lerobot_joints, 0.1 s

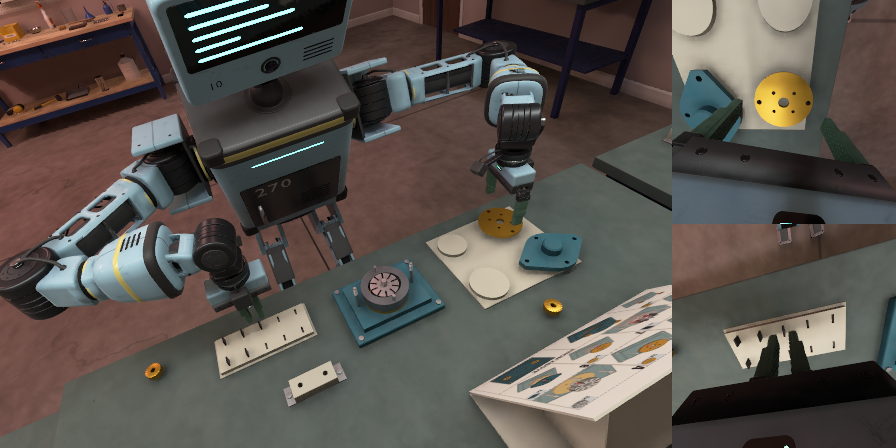R joints 117 51 -89 132 -91 90 -99, 377 -194 62, 0 0 -100, 0 100 0, 15. L joints 137 86 -107 123 92 -90 114, 384 421 79, 0 0 -100, -98 22 0, 110. Torso joints 383. Base. Camera 883 -105 676, -72 18 -67, 37 91 -16
{"right_j1.pos": 117.2, "right_j2.pos": 51.2, "right_j3.pos": -89.3, "right_j4.pos": 132.2, "right_j5.pos": -90.8, "right_j6.pos": 90.2, "right_j7.pos": -98.9, "right_grip.pos": 14, "left_j1.pos": 137.0, "left_j2.pos": 86.1, "left_j3.pos": -106.7, "left_j4.pos": 123.2, "left_j5.pos": 91.9, "left_j6.pos": -90.5, "left_j7.pos": 114.4, "left_grip.pos": 100, "t1.pos": 383.3, "forward.pos": 0.0, "left.pos": 0.0, "turn_left.pos": 0.0}

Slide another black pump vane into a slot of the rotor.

{"right_j1.pos": 114.9, "right_j2.pos": 51.5, "right_j3.pos": -90.5, "right_j4.pos": 132.3, "right_j5.pos": -94.0, "right_j6.pos": 88.8, "right_j7.pos": -99.3, "right_grip.pos": 14, "left_j1.pos": 137.0, "left_j2.pos": 86.0, "left_j3.pos": -106.7, "left_j4.pos": 123.2, "left_j5.pos": 91.9, "left_j6.pos": -90.5, "left_j7.pos": 114.5, "left_grip.pos": 100, "t1.pos": 383.3, "forward.pos": 0.0, "left.pos": 0.0, "turn_left.pos": 0.0}
